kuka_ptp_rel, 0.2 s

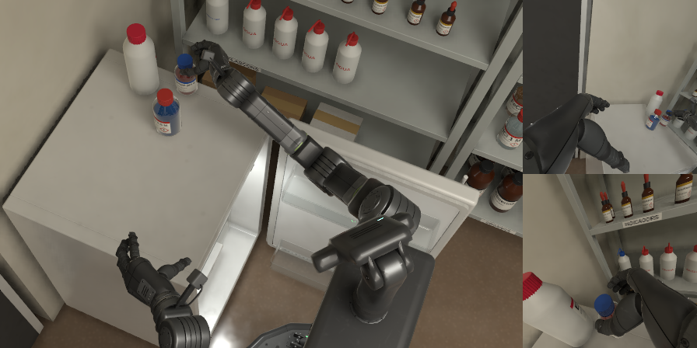R joints 33 31 4 85 -5 -64 99, 625 -535 980, 81 4 -58, 5 -100 0, 63, tips 15 8 125, 21 86 126, 4 85 125, -12 87 122, -27 87 109. L joints 55 27 -27 137 46 -89 85, 411 30 1169, 17 -76 -62, -98 -7 -19, 96, tips 15 12 123, 21 -106 124, 4 -106 125, -13 -107 122, -28 -104 102. Torso joints 303. Camera 89 436 2445, 14 -45 -88, -92 -39 5

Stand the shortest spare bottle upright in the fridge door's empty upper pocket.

R: PTP_REL {A1 1.23, A2 -0.12, A3 -1.50, A4 -2.91, A5 -0.62, A6 1.78, A7 1.22}
R: GRIP(52.3)
R: SET_thumb({thumb_x 0.0, thumb_y 4.5, thumb_z 0.0})
R: SET_index({index_x 0.0, index_y -3.5, index_z -0.1})
R: SET_middle({middle_x 0.0, middle_y -1.9, middle_z 0.0})
R: SET_ring({ring_x 0.0, ring_y -1.0, ring_z 0.0})
L: PTP_REL {A1 0.06, A2 -0.01, A3 0.03, A4 0.05, A5 0.03, A6 -0.08, A7 0.05}
